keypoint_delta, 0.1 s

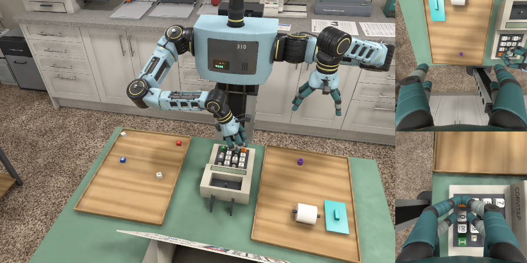R 137 841 880, 44 89 -10, -22 0 -98, 0, tips 19 -6 130, 19 6 130, -19 17 131, -19 -14 131. L 359 609 806, 0 100 0, -97 0 24, 112, tips 19 66 131, 19 -66 131, -19 -66 131, -19 66 131. Base. Camera 909, -2 66 75, 100 4 0

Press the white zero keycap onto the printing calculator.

R500501500t500507497i500488494m500486495r500514494 B500500500
